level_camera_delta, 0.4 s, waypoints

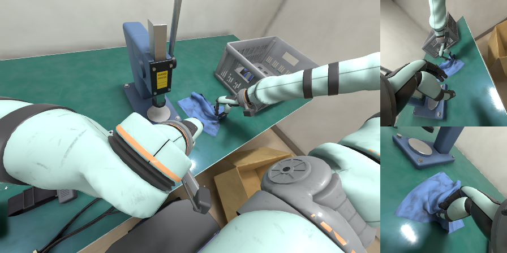R 190 402 317, -5 98 -18, -72 9 69, 0, tips 12 32 104, 18 41 105, 3 40 105. L 50 289 135, 7 99 12, -49 14 -86, 34, tips 13 -16 105, 18 -62 105, 4 -63 106. Camera 427, 16 84 52, 98 -19 0

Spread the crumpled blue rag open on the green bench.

R499504480493505503500t506532483i497479488m501490493 L500500500t500500500i500500500m500500500
